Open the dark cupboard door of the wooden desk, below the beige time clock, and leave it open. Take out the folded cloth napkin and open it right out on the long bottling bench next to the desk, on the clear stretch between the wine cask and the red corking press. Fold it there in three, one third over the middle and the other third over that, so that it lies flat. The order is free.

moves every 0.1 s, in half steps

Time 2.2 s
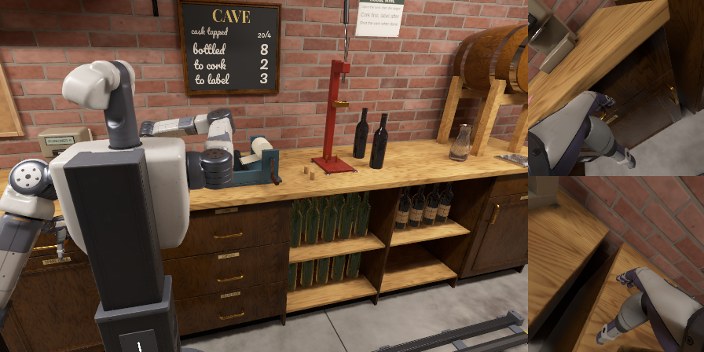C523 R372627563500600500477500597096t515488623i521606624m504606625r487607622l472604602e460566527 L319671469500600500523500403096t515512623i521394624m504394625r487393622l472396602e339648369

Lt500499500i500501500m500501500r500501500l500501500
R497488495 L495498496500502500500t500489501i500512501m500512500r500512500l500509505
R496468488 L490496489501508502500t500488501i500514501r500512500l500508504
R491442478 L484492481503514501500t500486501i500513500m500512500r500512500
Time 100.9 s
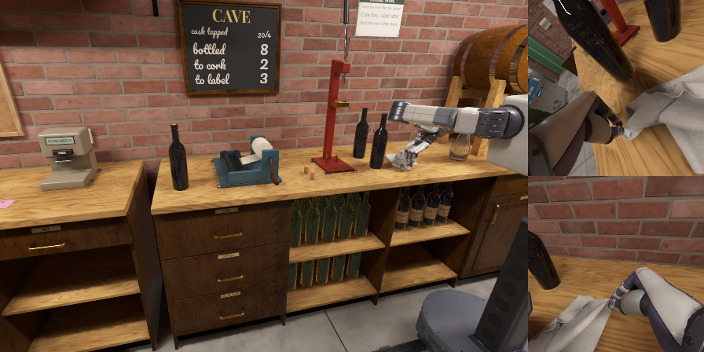C523 R729619664436576502486486598000t515542626i516554626m507545562r490543556l478542551e843580616 L700638615501600500599499513000t514461625i517450625m506457573r490459565l479460558e658563580

Lr500500502l500500501
Li500499500m500500501
hold
hold
hold
hold
Li500498500
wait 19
Lt501497499
hold
Lt500497499
hold
hold
hold
hold
hold
Lt500496499
hold
hold
hold
Lt500497499
hold
hold
Lt500496499i500499500
hold
Lt501498499i500498500
Lt500502499i499493501
Lt500507499i498485502
Lt500508500i498486501
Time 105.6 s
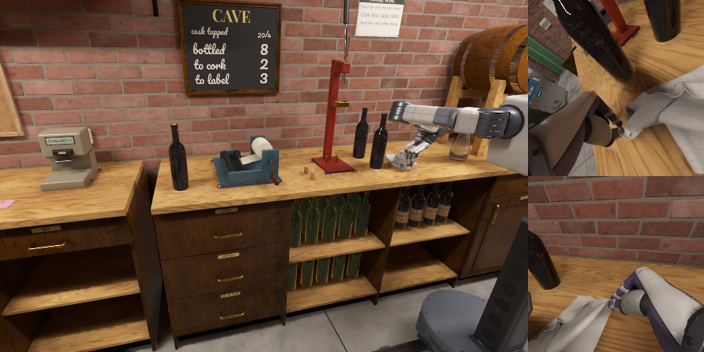C523 R729619664436576502486486598000t515542626i516554626m507545562r490543556l478542551e843580616 L700638615501600500599499513000t514463624i517449626m506457574r490459566l479461559e658563580

Lt500506500i498488500
Lt500502500i499497498
hold
hold
L503502501
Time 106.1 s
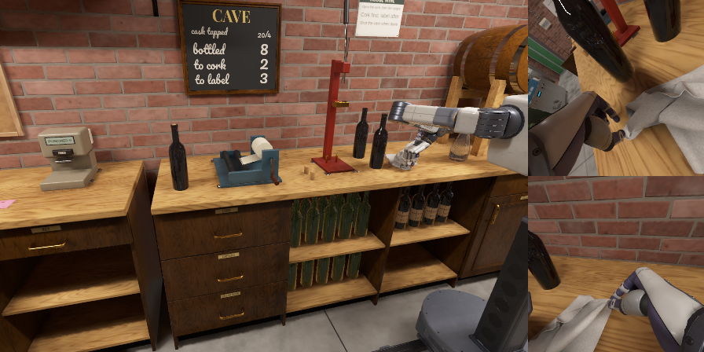C523 R729619664436576502486486598000t515542626i516554626m507545562r490543556l478542551e843580616 L700638615501600500599499513007t514469624i515438626m506457574r490459566l479461559e658563580

L505504502502498499500
L510508502503494496500t501499500
L513514503502492495500
L511520503502494495500
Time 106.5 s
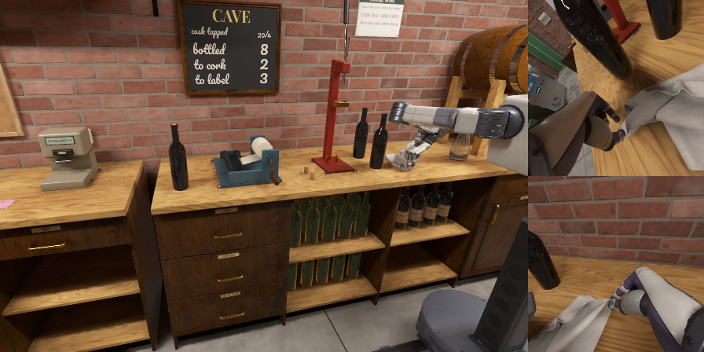C523 R729619664436576502486486598000t515542626i516554626m507545562r490543556l478542551e843580616 L702640616504600501599496516006t515468624i515438626m506457574r490459566l479461559e659565580

L504522500
L500520500
L497516499
L498510501
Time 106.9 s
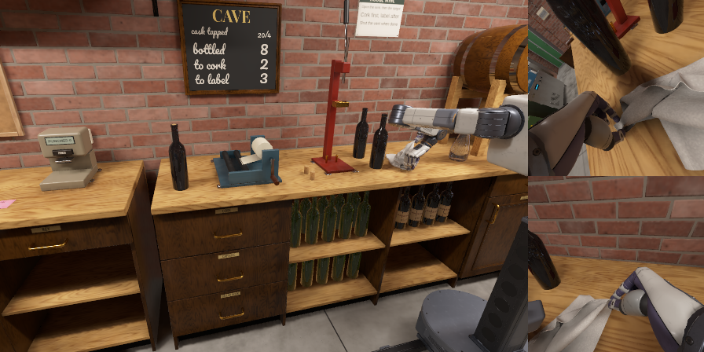C523 R729619664436576502486486598000t515542626i516554626m507545562r490543556l478542551e843580616 L702644616505600501598495517006t515468624i515438626m506457574r490459566l479461559e660567580

Li500501500
L500502500t500495499i501506499m500500499r500500499
Lt501491498i502510497m500500497r500500497l500500497
Lt501491498l501500497
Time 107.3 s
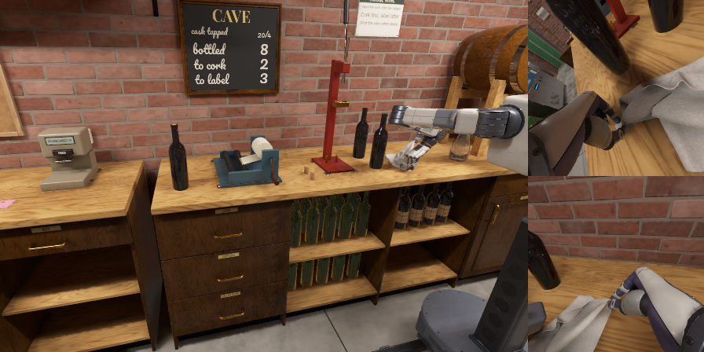C523 R729619664436576502486486598000t515542626i516554626m507545562r490543556l478542551e843580616 L702645616505600501598495517000t515464623i516443624m506457573r490459565l479461558e660568580

Lt500497499i500503499m500500497r500500497
L500502500t499502501i499498501m500500497r500500497l501499498
L500504500t499503501i499497501m500500497
L500506500r500499498l500500499
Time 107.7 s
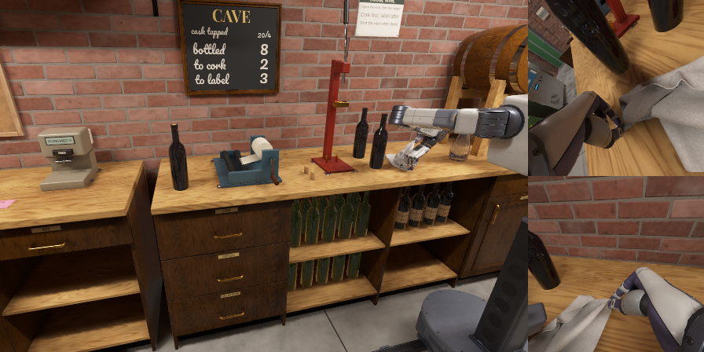C523 R729619664436576502486486598000t515542626i516554626m507545562r490543556l478542551e843580616 L702645616505600502598495517000t515462623i517446624m507456569r490459561l479460555e660568580

L500508500r500499500
Lt500502500i499497501m500500501r500500501l500500501
Lm500500502r500500502l500500502
Lt500502501i499496502m500500503r500501502
Ll500501502
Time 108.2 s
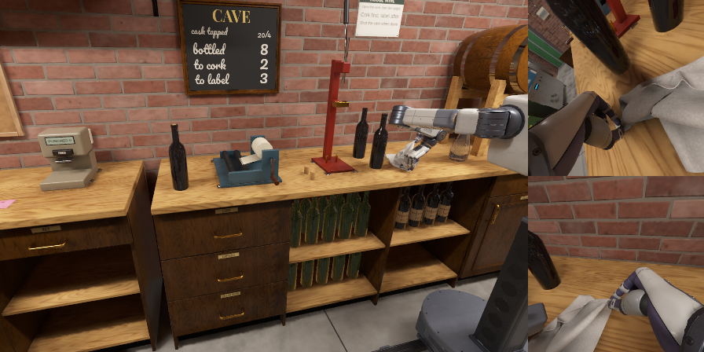C523 R729619664435576502486486598000t515542626i516554626m507545562r490543556l478542551e843580616 L702645616504600502598495517000t515464624i517446624m507457571r490459563l479460557e660568580

Lr500500501
Lm500500501r500500501
hold
Lt500498500i500499501
Lt501494498i501503499m500500499r500500499l501499499
Lt501491497i501505498m500500497r500500497l501499497
Lt501492497i501506498
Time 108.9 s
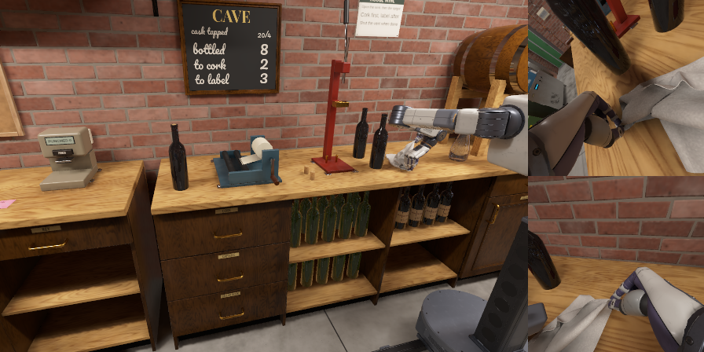C523 R729619664436576502486486598000t515542626i516554626m507545562r490543556l478542551e843580616 L702645616504600502598495517000t515462623i517447624m507456571r490460563l479460557e660568580

Lm500500497r500500497l500500498
Lm500500497r500500497l500500498
Lm500500497l500500498
L501500502500500500500m500500497r500499497l500499498
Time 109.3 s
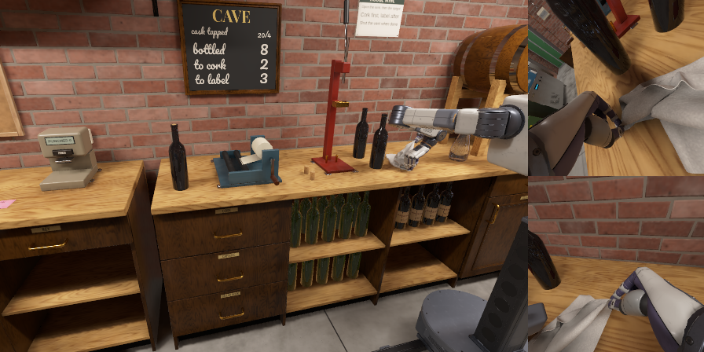C523 R729619664436576502486486598000t515542626i516554626m507545562r490543556l478542551e843580616 L702645616504600502598495517000t515462623i517447624m507456567r491460559l479460554e660568580

Lm500500497l500499498
L501498502499500498500
L500490500m500499498r499499499l500499499
L498480501497500499500l500499499
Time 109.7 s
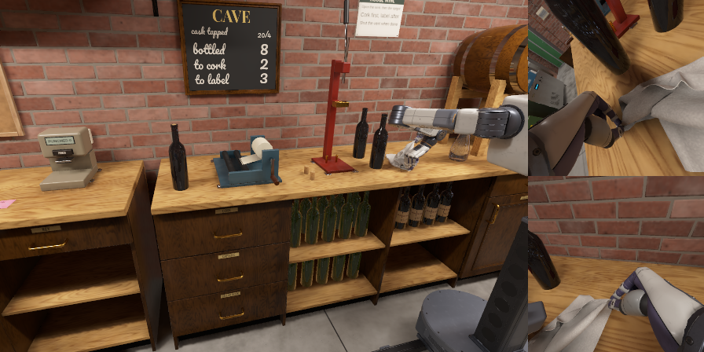C523 R729619664436576502486486598000t515542626i516554626m507545562r490543556l478542551e843580616 L702644616505600501598495517000t515462623i517447624m507456564r490459557l478459552e659568580

L496470505498508501500r499499499
L495462507498518505500r500499499
L495464507499522507500e496466500
L496470505499518507500e502462504
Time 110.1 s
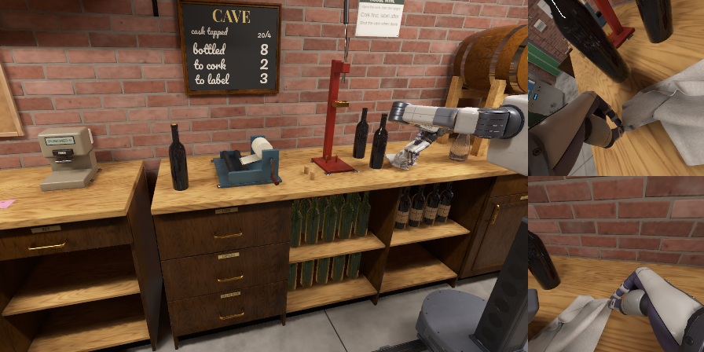C523 R729619664436576502486486598000t515542626i516554626m507545562r490543556l478542551e843580616 L701637617502600500600498507000t515462623i517447624m507455563r490457556l478458551e659563580

L496482502500512504500e501472502
hold
hold
hold
hold
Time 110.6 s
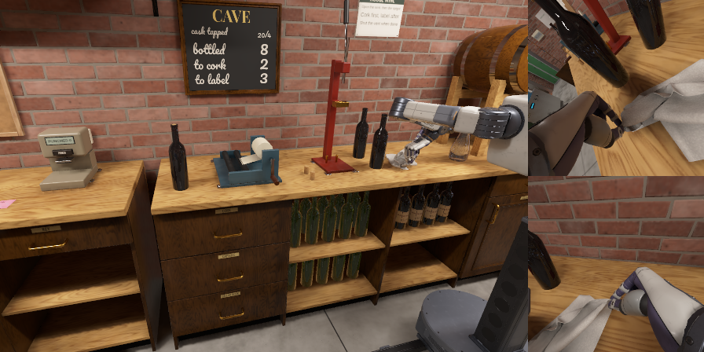C523 R729619664436576502486486598000t515542626i516554626m507545562r490543556l478542551e843580616 L700635617500600500600500502000t515462623i517447624m507455563r490457556l478458551e659559580

R507490505 L498488505499508503500
R516476510502500499500 L497474508500516504500
R523460515504502498500 L496456513503526505500
R530450518505502497500 L494444514504534507500
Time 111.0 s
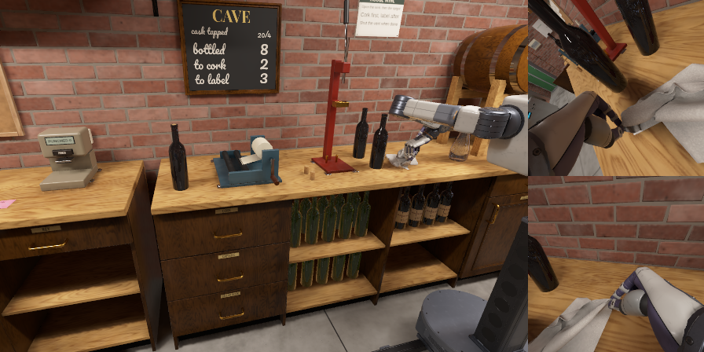C523 R732615666436577503486485598000t515542626i516554626m507545562r490543556l478542551e845577616 L700630619498600500600502492000t515462623i517447624m507455563r490457556l478458551e658556580

R533444521504502495500 L493436517502538508500
R533444521503502496500 L493438517502536508500e491448487
R532444522505502497500 L492438520502536508500
R530444523506504495500e517460498 L492438520503538510500
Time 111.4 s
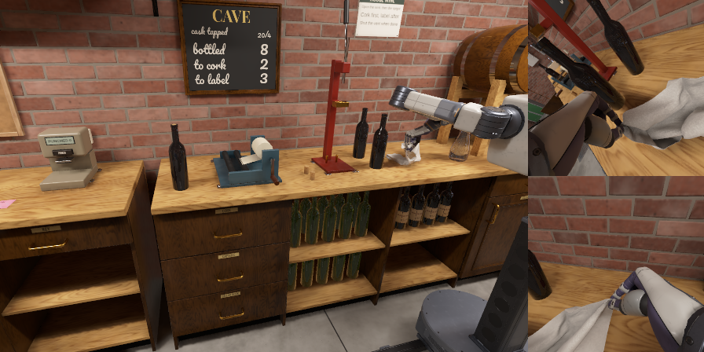C523 R738603670438578506487482598000t515542626i516554626m507545562r490543556l478542551e850570615 L698617623493600503594508466000t515462623i517447624m507455563r490457556l478458551e656545577

R526444520507504492500e513456500 L491438522505538509500
R523440522509504491500 L490432528507538510500e484454472
R521442523511504490500 L485428537507536510500
R519438524511504487500 L484424544510534511500
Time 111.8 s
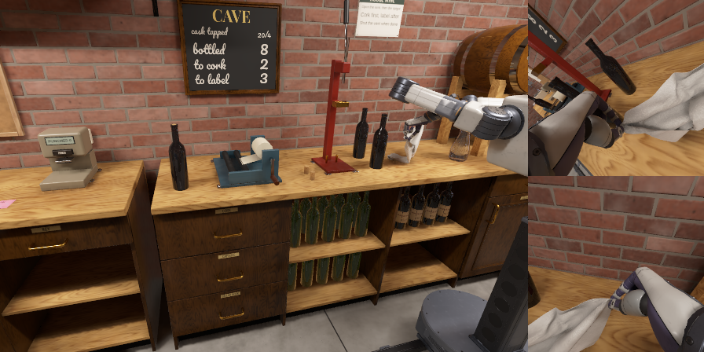C523 R744591675443581513489477597000t515542626i516554626m507545562r490543556l478542551e852561615 L696603629487599510580516443000t515462623i517447624m507455563r490457556l478458551e652536571

R518442522512504485500 L483426549510534511500
R516438523514504484500 L480420553513536511500e482464464
R514440522514504484500 L478420554513536511500e481468463
R514440522514504484500 L479422551512534510500e480476465
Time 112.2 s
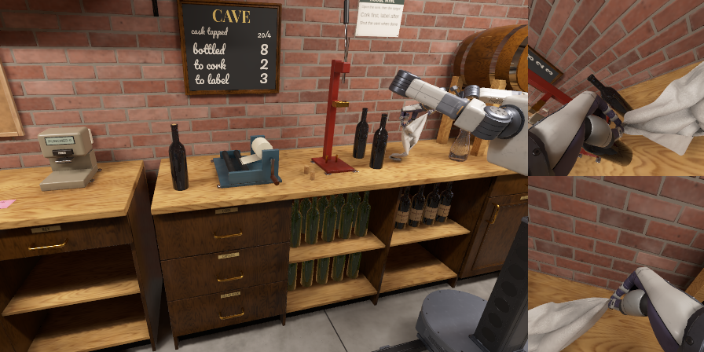C523 R748579680453585522489469594000t514542626i516554626m507545562r490543556l478542551e851554615 L692587640483596521562527426000t515462623i517447624m507455563r490457556l478458551e648529565

R512440523514504484500 L479422556514532509500e482482469
R513442525515504481500 L480426558514530509500
R510446524515504481500 L479432560514528509500
R508448525517504480500 L478436561513524507500
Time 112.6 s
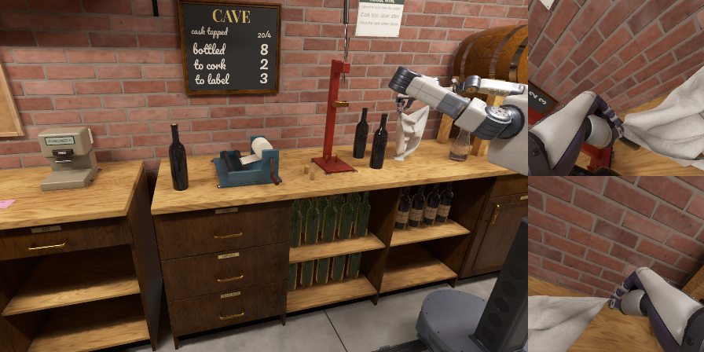C523 R751567685465588532487461591000t514542626i516554626m507545562r490543556l478542551e848546616 L688571652483593533543537418000t515461623i517447624m507455563r490457556l478458551e645526559

R506452524516502478500 L477440564512520505500
R506452524516502478500 L478440566512518505500e504492500
R506454524514502479500 L479446565511518503500e506494503
R506456524515502481500 L479446565513518503500e507496505
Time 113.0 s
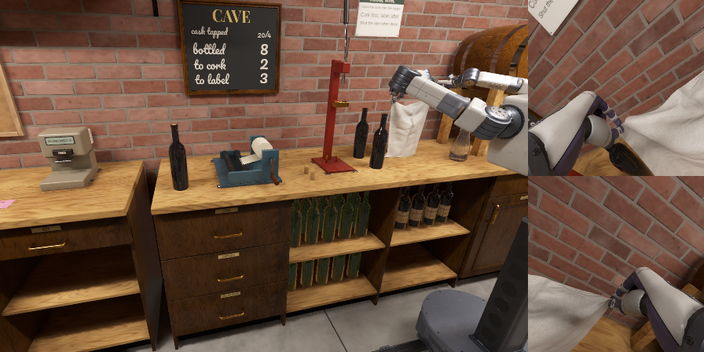C523 R753557691479588542481454587000t514542626i516554626m507545562r490543556l478542551e844540616 L683559666485589542530545416000t515461623i517447624m507455563r490457556l478458551e646525559

R505464518514500484500 L482456552510514502500
R502474512510500488500 L486468539508510503500
R502488508505500493500 L495484521
L499494507
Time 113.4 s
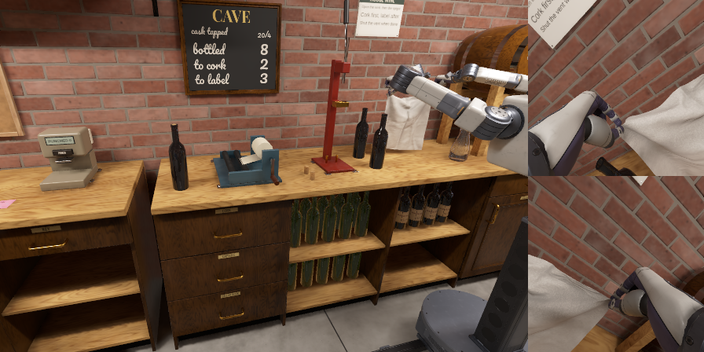C523 R754552694487587548477450584000t514542626i516554626m507545562r490543556l478542551e841537616 L681552675487587548523549416000t515461623i517447624m507455563r490457556l478458551e647525561

R500500500
hold
hold
hold
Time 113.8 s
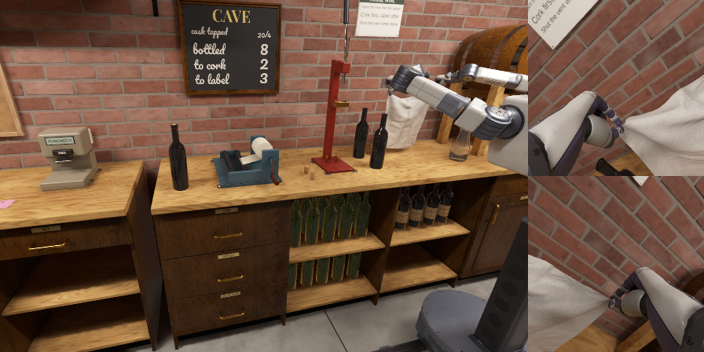C523 R754552694487587548477450583000t514542626i516554626m507545562r490543556l478542551e841537616 L681552675487587548523550416000t515461623i517447624m507455563r490457556l478458551e647525561

hold
hold
hold
hold
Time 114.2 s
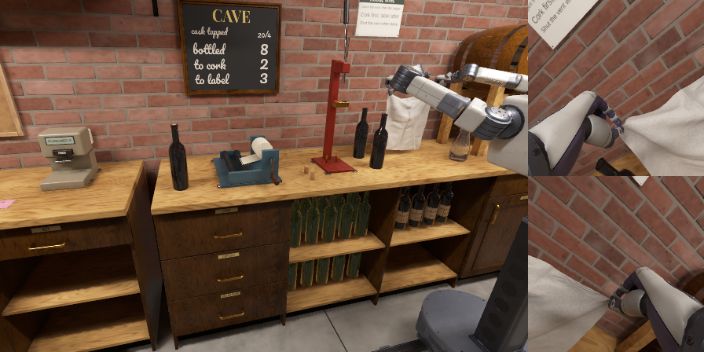C523 R754552694487587548477450583000t514542626i516554626m507545562r490543556l478542551e841537616 L681552675487587548523550416000t515461623i517447624m507455563r490457556l478458551e647525561

hold
hold
hold
hold
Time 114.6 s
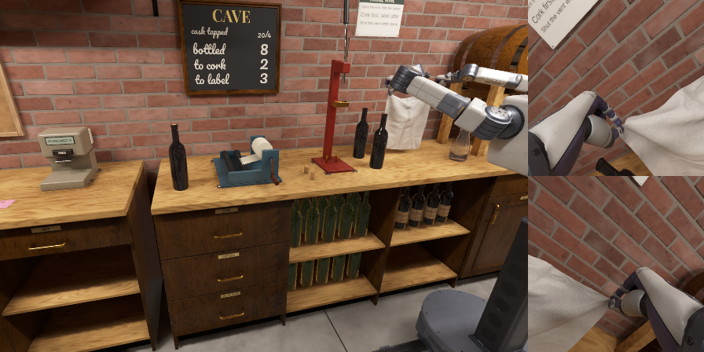C523 R754552694487587548477450583000t514542626i516554626m507545562r490543556l478542551e841537616 L681552675487587548523550416000t515461623i517447624m507455563r490457556l478458551e647525561

hold
hold
hold
hold
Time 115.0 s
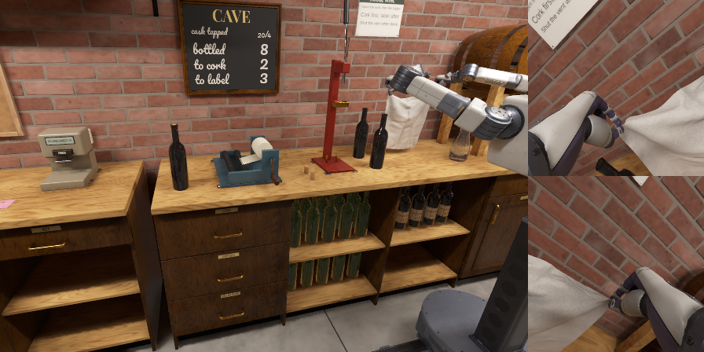C523 R754552694487587548477450583000t514542626i516554626m507545562r490543556l478542551e841537616 L681552675487587548523550416000t515461623i517447624m507455563r490457556l478458551e647525561

hold
hold
hold
hold
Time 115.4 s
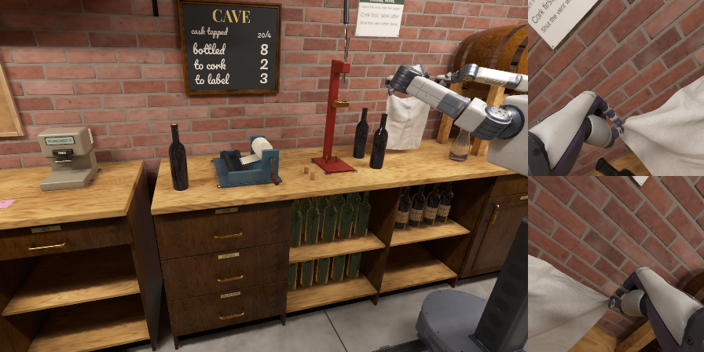C523 R754552694487587548477450583000t514542626i516554626m507545562r490543556l478542551e841537616 L681552675487587548523550416000t515461623i517447624m507455563r490457556l478458551e647525561

hold
hold
hold
hold
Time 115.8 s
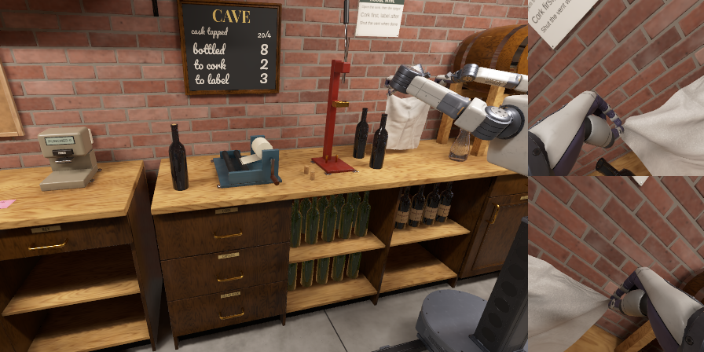C523 R754552694487587548477450583000t514542626i516554626m507545562r490543556l478542551e841537616 L681552675487587548523550416000t515461623i517447624m507455563r490457556l478458551e647525561

hold
hold
hold
hold
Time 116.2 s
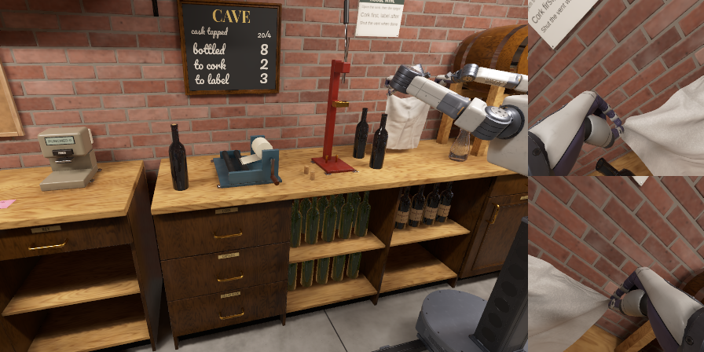C523 R754552694487587548477450583000t514542626i516554626m507545562r490543556l478542551e841537616 L681552675487587548523550416000t515461623i517447624m507455563r490457556l478458551e647525561

hold
hold
hold
hold
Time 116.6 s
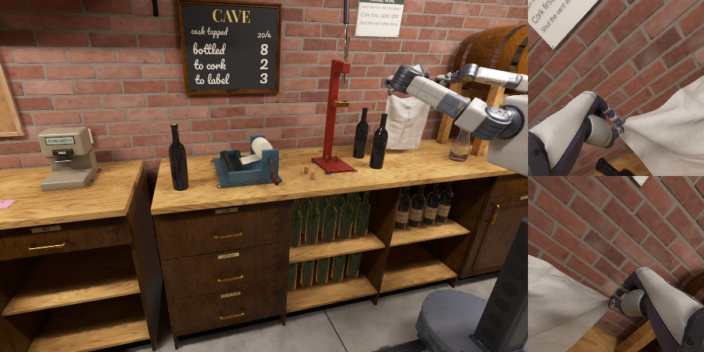C523 R754552694487587548477450583000t514542626i516554626m507545562r490543556l478542551e841537616 L681552675487587548523550416000t515461623i517447624m507455563r490457556l478458551e647525561

hold
hold
hold
hold
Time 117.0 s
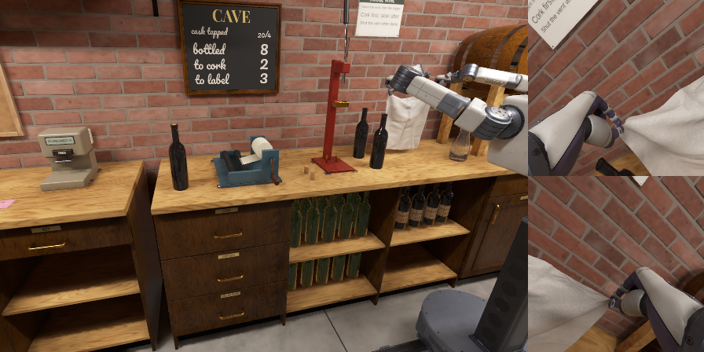C523 R754552694487587548477450583000t514542626i516554626m507545562r490543556l478542551e841537616 L681552675487587548523550416000t515461623i517447624m507455563r490457556l478458551e647525561

hold
hold
R499500503 L499502503
R498504517503500501500 L492506515503500501500
R493512535505500502500e485504506 L483510533505502502500
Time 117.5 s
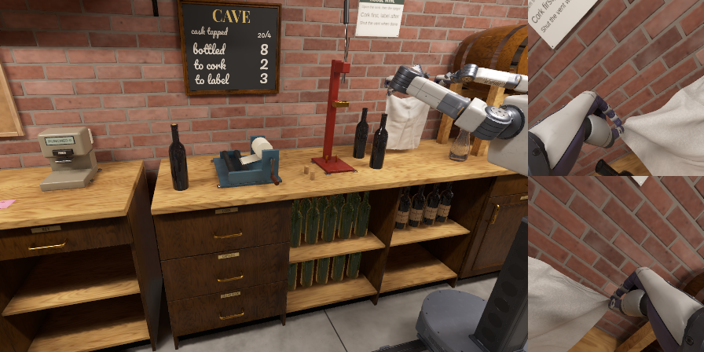C523 R753552696487586549477449583000t514542626i516554626m507545562r490543556l478542551e841537617 L680552677487586549523551417000t515461623i517447624m507455563r490457556l478458551e647526561

R487524558508500503500 L472520555508502503500
R485534571508500503500 L468536564509500504500
R490558555501502502500 L475560547503500501500e508530525
R497576524496502500500 L487578518496500497500e498530514
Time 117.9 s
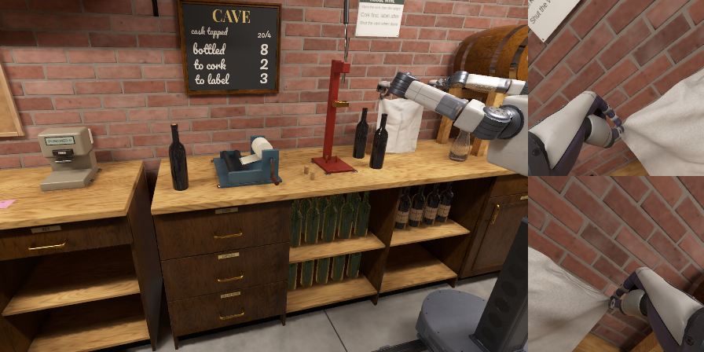C523 R751561708486585551479447582000t514542626i516554626m507545562r490543556l478542551e835542619 L674562687486585551521553418000t515461623i517447624m507455563r490457556l478458551e649532567

R504584487492500497500 L501582484492500497500e487528500
R511580460492500497500 L510580459492500497500e478526489
R515576443492500497500 L517576442492500497500
R519574436492500497500 L518572434492500497500
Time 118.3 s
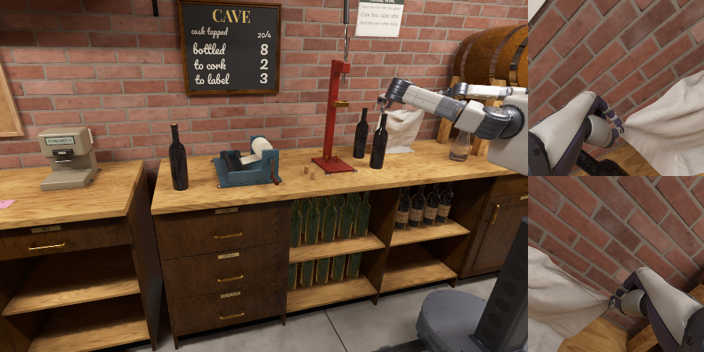C523 R753578699488588547478452585000t514542626i516554626m507545562r490543556l478542551e839548619 L677578678488588547523548415000t515461623i517447624m507455563r490457556l478458551e645537565

R519572432492500497500 L519572432493500499500
R520570429492500497500e539522489 L518570430493500499500
R519570427493500499500e535522489 L520572429492500497500
R520568429493500499500e532522488 L518568430492500497500e479520477
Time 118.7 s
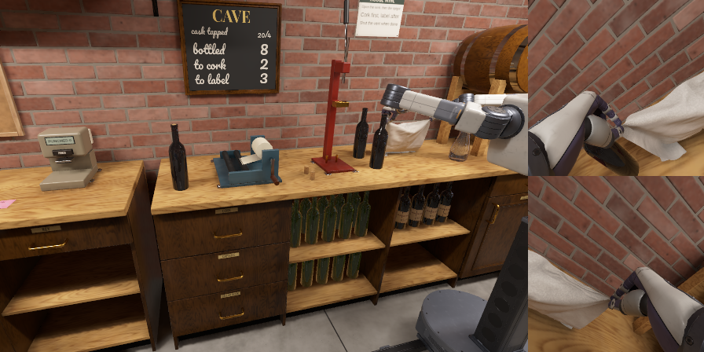C523 R757592684488590542477456587000t514542626i516554626m507545562r490543556l478542551e847554617 L680593664489590542523544413000t515461623i517447624m507455563r490457556l478458551e639543559

R520572429492500497500 L520570429493500499500e484520481
R520570429492500497500 L520570429493500499500
R518570430492500497500 L521570431492500497500
R521570431492500497500 L518570430492500497500
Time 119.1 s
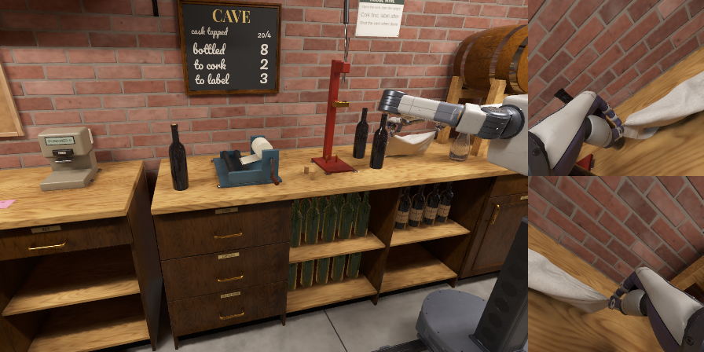C523 R761607669490592538477461589000t514542626i516554626m507545562r490543556l478542551e853560615 L684607649490592538524539411000t515461623i517447624m507455563r490457556l478458551e635548555

R520570429e521528489 L520570429493500499500e489528488
R520570429495500498500 L520570429493500499500e489526488
R518568430492498497500 L521568431494500497500e493528490
R521570431492500497500 L518570430494500497500
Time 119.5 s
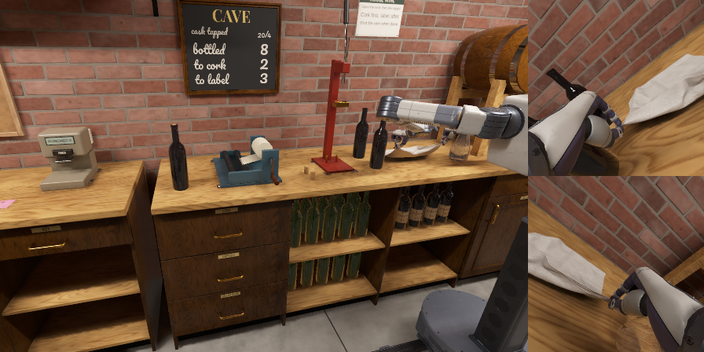C523 R765621655491594533476465591000t514542626i516554626m507545562r490543556l478542551e857566612 L688622634491594534524535410000t515461623i517447624m507455563r490457556l478458551e633554553

R519566432495500498500 L519566432493500499500
R518560434495500498500 L518560434493500499500
R517552437495500498500 L518552439
R516546440e507522492 L516546440497500499500e497528495
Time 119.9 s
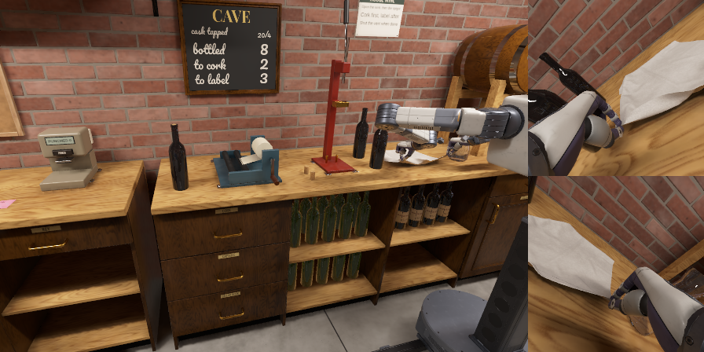C523 R768632643491595531476468592000t514542626i516554626m507545562r490543556l478542551e860573610 L691632622492595531524532408000t515461623i517447624m507455563r490457556l478458551e632562551

R514536445497500499500 L514536445497500499500e500522496
R513528451 L513528451e499520494
R512524453 L513524455e499522494
R513524455 L513522455e500520496
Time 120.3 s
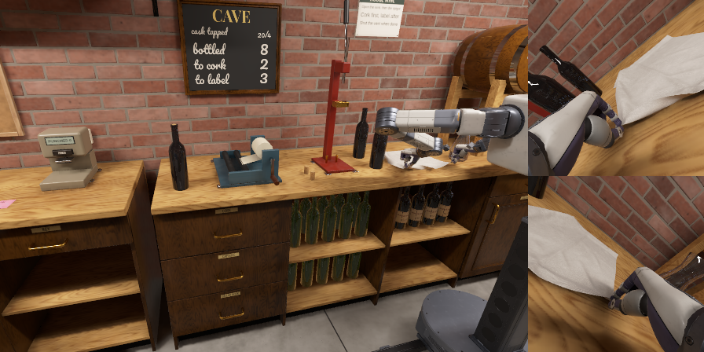C523 R771639631492595530476469592000t514542626i516554626m507545562r490543556l478542551e860577608 L694639610492595530524531408000t515461623i517447624m507455563r490457556l478458551e632567549

R511522460 L510522459
R509520466 L508520464
R509516473 L507516474
R506512481 L506512481
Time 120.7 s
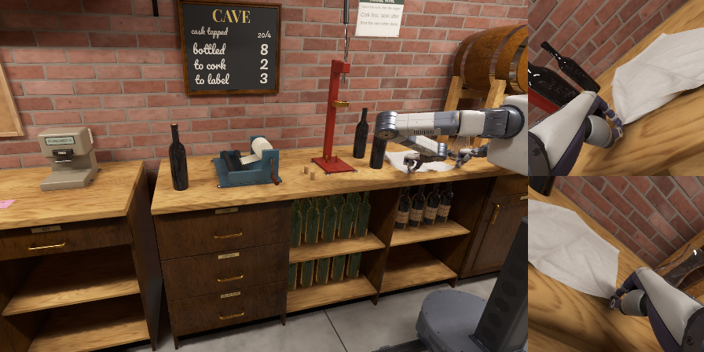C523 R773643624492595530476469592000t514542626i516554626m507545562r490543556l478542551e861581606 L696643604492595530525531408000t515461623i517447624m507455563r490457556l478458551e632571548

hold
R501502497
hold
L500500500
hold
R497490504 L500492504
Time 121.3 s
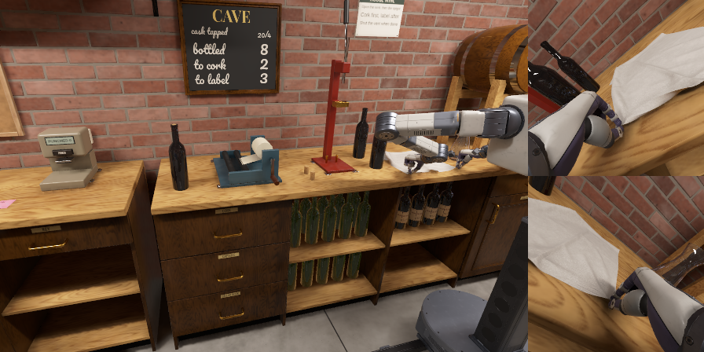C523 R773643623492595530476469592000t514542626i516554626m507545562r490543556l478542551e861582606 L696643603492595530524531408000t515461623i517447624m507455563r490457556l478458551e632572548

R496476513 L498476514
R491456527502500499500 L494454528503500501500e496468502
R489436540503500501500 L491436539e498458501
R485424546504498500500 L491424548503500501500e496450500
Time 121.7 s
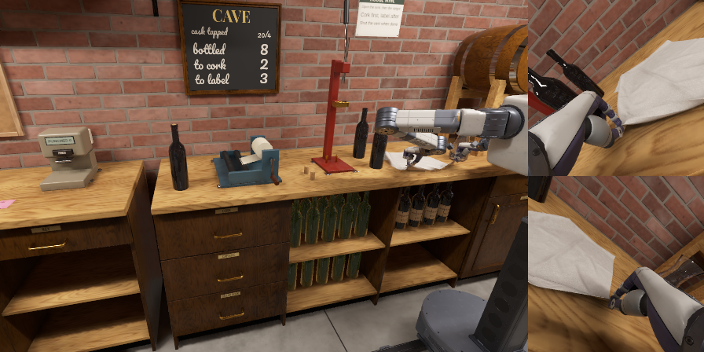C523 R771633629492595531476468592000t514542626i516554626m507545562r490543556l478542551e861577607 L695633609492595531524532408000t515461623i517447624m507455563r490457556l478458551e631566548

R484418551504498500500 L491418552504500500500e497450499
R481418555505500502500e501472506 L488416556505500502500e498450501
R482416561505500502500e494450510 L486416561505500502500e500450500
R481420564505500502500e490444512 L484418565505500502500e505454502
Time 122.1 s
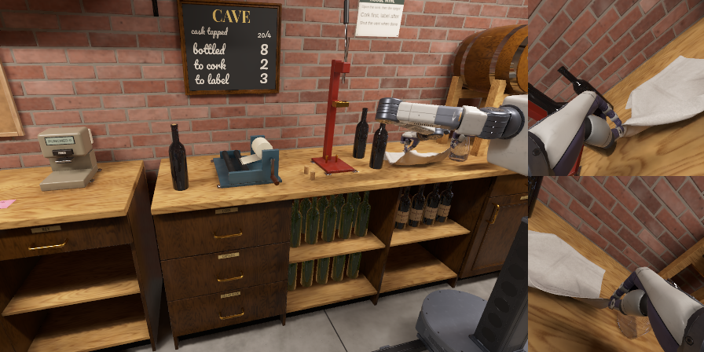C523 R768616641491594534475465590000t514542626i516554626m507545562r490543556l478542551e861569609 L693616621491594534524535410000t515461623i517447624m507455563r490457556l478458551e631556548

R478416570507500501500e489446513 L482416570507500501500e505456502
R477420573505500502500e488460506 L481418573507500501500e506460503
R478416575508500503500e485460510 L482418574508500503500e509462509
R478416575508500503500 L482418574508500503500e514464513
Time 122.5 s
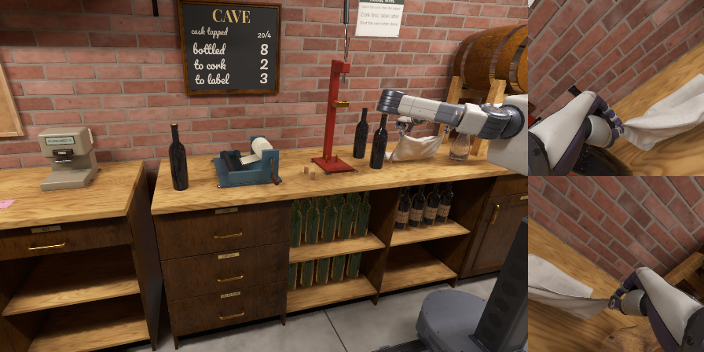C523 R763599656490592539476460588000t514542626i516554626m507545562r490543556l478542551e858558612 L689599636489592539524540411000t515461623i517447624m507455563r490457556l478458551e632547549

R477420573508500503500 L482420574508500503500e514466513
R478418575508500503500 L480416575507500501500e514468513
R477418573508500503500 L480418575507500501500e518468518
R479420572 L480422574508500503500
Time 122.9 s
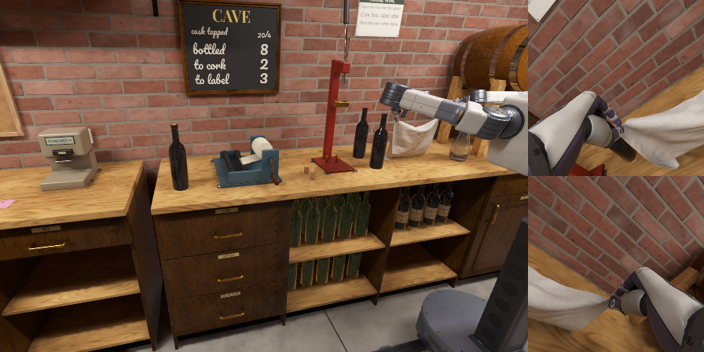C523 R759584670489590542476456587000t514542626i516554626m507545562r490543556l478542551e854551614 L686584650489590542523544413000t515461623i517447624m507455563r490457556l478458551e635540552

R477424573505500502500 L481424573508500503500
R478430575508500503500 L481428573508500503500
R478436575508500503500e463476512 L480434575e525478527
R480440574508500503500e461476511 L480440575507500501500e529478530
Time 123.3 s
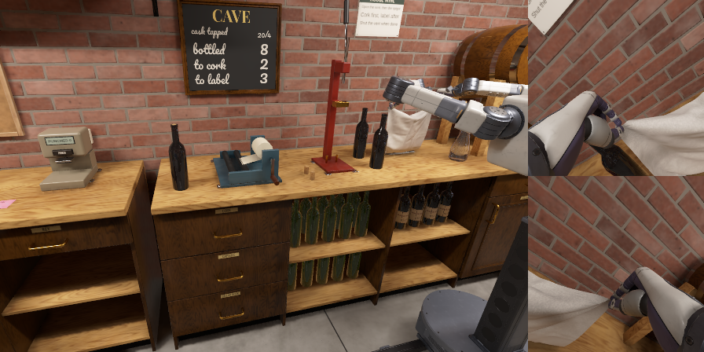C523 R754568687487588546477452585000t514542626i516554626m507545562r490543556l478542551e846546617 L682568668488588546523548415000t515461623i517447624m507455563r490457556l478458551e640535558

R479444572508500503500e458478510 L481444573508500503500e530480532
R479448572508500503500 L480450571508500503500e531488534
R479448572508500503500 L479448572508500503500e534490534
R480456571507500501500 L480456571507500501500e536494535
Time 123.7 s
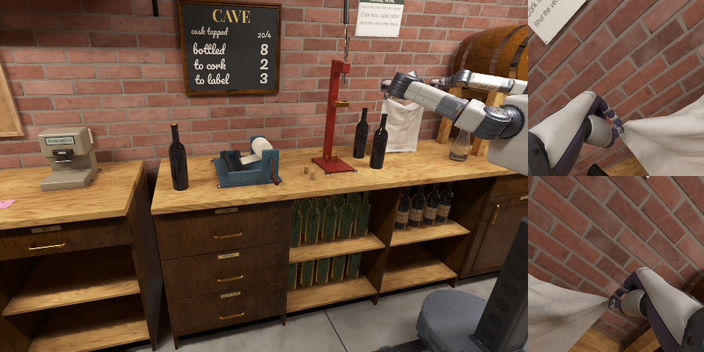C523 R750557702486585551478448582000t514542626i516554626m507545562r490543556l478542551e837542619 L677557683486585551522553418000t515461623i517447624m507455563r490457556l478458551e647532564

R480464571507500501500 L480462571507500501500e538498539
R479474569506500503500 L480474571505500502500e541502540
R480484566506500503500 L481484568505500502500
R482494566505500502500 L482492566506500503500
